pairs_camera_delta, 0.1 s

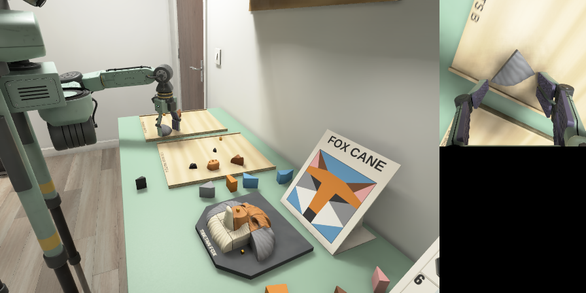R -230 -74 1093, -2 89 45, 63 -34 70, 80. Base. Camera 1311, 2 -89 -45

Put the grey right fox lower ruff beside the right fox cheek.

position x=+0 y=+0 z=+0 grip=-18 | base forward=+0 left=+0 turn_left=+0.0
